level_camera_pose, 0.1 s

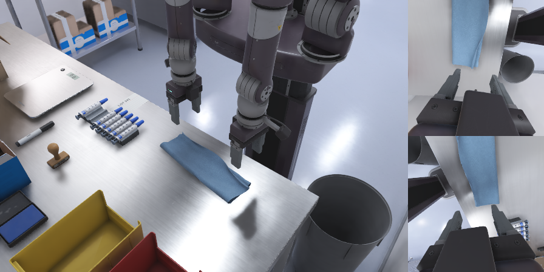R -62 681 789, 0 100 -2, -75 -1 -66, 70. L 106 679 618, 0 100 0, 75 0 66, 70. Camera 800, -1 70 71, 100 1 0
R485670447500600498425499434070 L527670405500600500575500566070

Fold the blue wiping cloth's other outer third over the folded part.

R484669447500600499425499434070 L526669404500600500575500566070
